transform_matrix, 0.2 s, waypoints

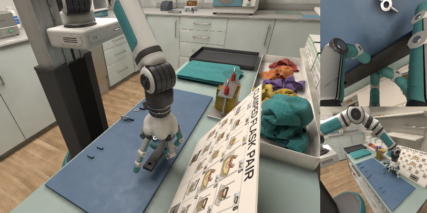R 579 -358 49, 0 0 -100, 99 -12 0, 25, tips 0 -22 132, 98 -32 141, 9 18 132, -10 18 132, -97 -31 142. Base. Camera 739 -759 496, -31 78 -54, 94 35 -4
matrix: 0.122 0.993 0.002 0.579 0.993 -0.122 0.002 -0.358 0.003 0.002 -1.000 0.049; gripper: 0.025; thumb: 0.000 -0.022 0.132; index: 0.098 -0.032 0.141; middle: 0.009 0.018 0.132; ring: -0.010 0.018 0.132; little: -0.097 -0.031 0.142
base: 0.000 0.000 0.000

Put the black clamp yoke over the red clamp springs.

matrix: 0.122 0.993 0.001 0.579 0.993 -0.122 0.002 -0.358 0.002 0.001 -1.000 0.050; gripper: 0.011; thumb: 0.000 -0.003 0.118; index: 0.100 -0.033 0.140; middle: 0.008 0.000 0.121; ring: -0.008 0.000 0.120; little: -0.094 -0.031 0.143
